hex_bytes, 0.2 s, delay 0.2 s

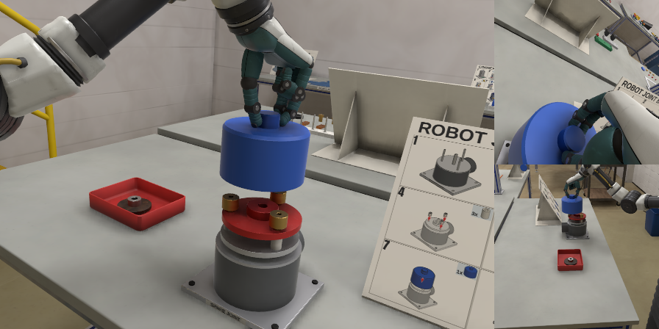R 39 122 560, 1 100 0, 79 0 62, 27, tips 15 27 124, 24 70 125, 6 68 125, -10 43 57, -22 42 51. Base. Camera 387, 3 33 94, 100 -8 0

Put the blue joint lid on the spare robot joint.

7987B7893800800800DD8800800800800800800800800800800800800800800800800800800
